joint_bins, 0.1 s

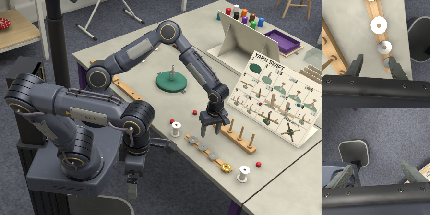R joints -3 -12 -14 91 -23 96 -15, 289 -399 413, 0 0 -100, 0 -100 0, 110. L joints 3 53 18 81 -41 58 -32, 553 137 92, 0 0 -100, -91 -41 0, 57. Torso joints 594. Base. Camera 357 -1062 1260, -2 75 -66, 99 8 7

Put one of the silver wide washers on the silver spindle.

128 128 128 128 128 128 128 255 120 137 125 116 130 130 141 133 128 128 128 128
